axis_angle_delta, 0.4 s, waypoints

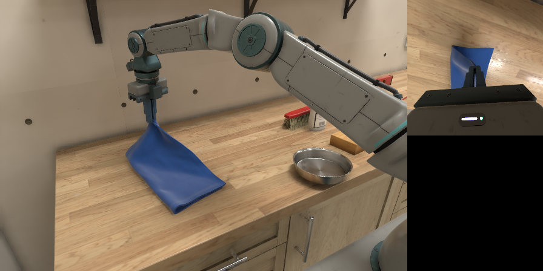R 726 247 132, 8 3 -100, 37 -93 0, 4. Camera -39 426 442, 81 -38 -44, -44 -90 -5

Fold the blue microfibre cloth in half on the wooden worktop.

position: 3.4 -4.2 -5.9; rotation: 0.08 -0.11 -0.99 12.8; gripper: 0.3
